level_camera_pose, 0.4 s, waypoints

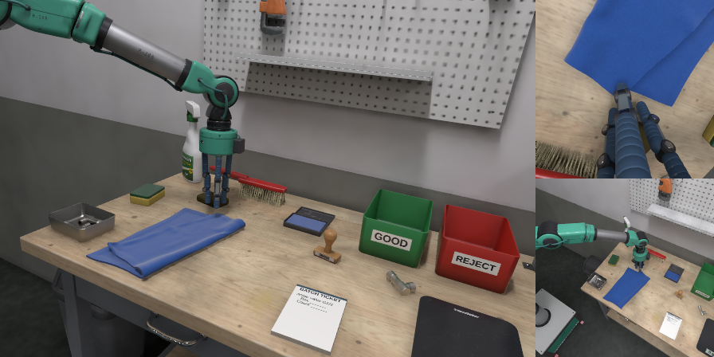R -110 416 949, 1 100 -6, -76 -4 -65, 35. Camera 468, 3 34 94, 100 -8 0
R472604487501600494424496435035

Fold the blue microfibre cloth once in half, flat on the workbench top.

R475609486500600493415496447035
